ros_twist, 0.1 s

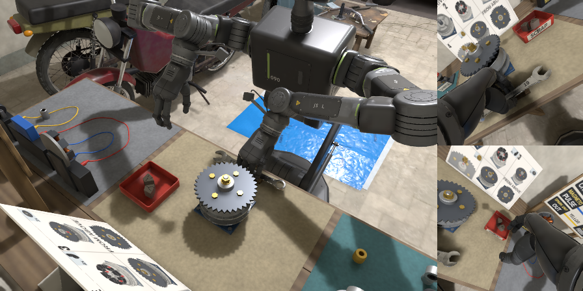R 521 -123 181, 0 0 -100, 100 -1 0, 59, tips 15 10 124, 24 83 125, 6 84 125, -10 40 66, -21 39 59. L 440 56 18, 0 -10 -100, -100 6 -1, 16, tips 16 -32 124, 21 -62 126, 4 -64 125, -13 -59 122, -28 -59 109. Base. Camera 976 347 713, -57 -42 -70, -59 81 0

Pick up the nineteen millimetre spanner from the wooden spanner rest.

right_twist: {linear: {x: 0.000, y: 0.000, z: 0.000}, angular: {x: 0.00, y: 0.00, z: 0.00}}
right_gripper: {position: 0.059}
right_thumb: {thumb_x: 0.000, thumb_y: 0.000, thumb_z: 0.000}
right_index: {index_x: 0.000, index_y: 0.000, index_z: 0.000}
right_middle: {middle_x: 0.000, middle_y: 0.000, middle_z: 0.000}
right_ring: {ring_x: 0.000, ring_y: 0.000, ring_z: 0.000}
right_little: {little_x: 0.000, little_y: 0.000, little_z: 0.000}
left_twist: {linear: {x: 0.001, y: 0.000, z: 0.039}, angular: {x: 0.00, y: 0.00, z: 0.00}}
left_gripper: {position: 0.000}
left_thumb: {thumb_x: -0.004, thumb_y: 0.008, thumb_z: 0.012}
left_index: {index_x: 0.000, index_y: 0.000, index_z: 0.000}
left_middle: {middle_x: 0.000, middle_y: 0.000, middle_z: 0.000}
left_ring: {ring_x: 0.000, ring_y: 0.000, ring_z: 0.000}
left_little: {little_x: 0.000, little_y: 0.000, little_z: 0.000}
cmd_vel: {linear: {x: 0.000, y: 0.000}, angular: {z: 0.00}}
